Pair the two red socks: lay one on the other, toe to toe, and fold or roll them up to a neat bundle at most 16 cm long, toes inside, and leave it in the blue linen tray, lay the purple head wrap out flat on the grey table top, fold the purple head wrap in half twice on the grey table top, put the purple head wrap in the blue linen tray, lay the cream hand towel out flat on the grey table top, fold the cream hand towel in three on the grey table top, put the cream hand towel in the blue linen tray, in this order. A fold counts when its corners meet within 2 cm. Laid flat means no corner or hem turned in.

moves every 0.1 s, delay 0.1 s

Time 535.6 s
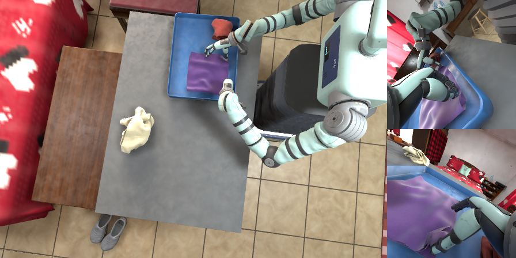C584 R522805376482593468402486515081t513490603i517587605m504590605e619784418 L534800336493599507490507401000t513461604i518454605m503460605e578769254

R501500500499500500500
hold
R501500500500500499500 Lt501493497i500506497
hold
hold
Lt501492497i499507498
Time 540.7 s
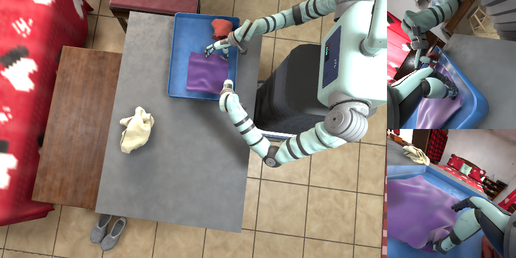C584 R523805375483593467402488515081t513494603i517587605m504590605e618784418 L534803336491599507490506401000t513459604i517454605m503462605e579770254

L500500497499499501500
L500500496
L500500496
L500500496
L500500496
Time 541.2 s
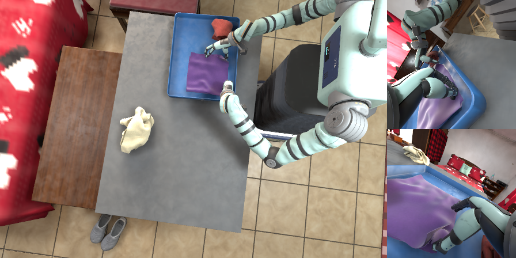C584 R522805375483593467402488515081t513494603i517587605m504590605e618784418 L534803334491599506490505401000t513458604i517454605m503462605e580770253

L500499496
L500500497
L500500498
hold
hold
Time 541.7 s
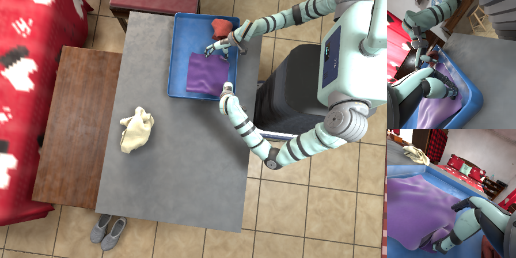C584 R522805375483593467402487515081t513494603i517587605m504590605e618784418 L534803333491599506490505401000t513458604i517454605m503462605e580770252

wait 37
Rt496501500
hold
hold
hold
hold
hold
hold
hold
hold
hold
hold
hold
hold
hold
hold
hold
hold
hold
Rt495501500
hold
hold
hold
hold
hold
hold
R501501500
hold
hold
R501500500t496501500
hold
R501501501
hold
hold
hold
hold
R501499501t497501500 L500495500
R501496503501499500500 L500490500500500499500
R501493510502498499500 L499487501500498498500
